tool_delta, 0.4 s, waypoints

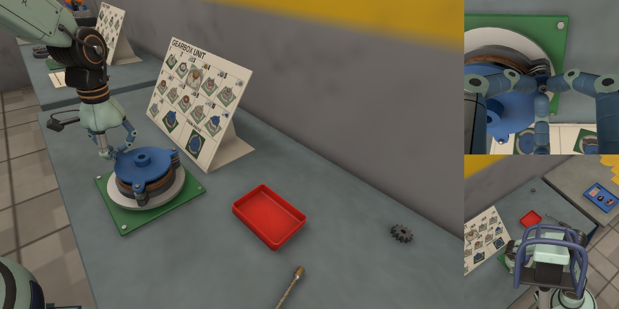R -283 378 468, 0 100 0, -16 0 99, 14, tips 0 -15 133, 13 7 133, -12 8 132. Base. Camera 465, 2 62 78, 100 -3 0

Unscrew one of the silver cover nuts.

R501501500500500607501t500501500i500500500m500500500
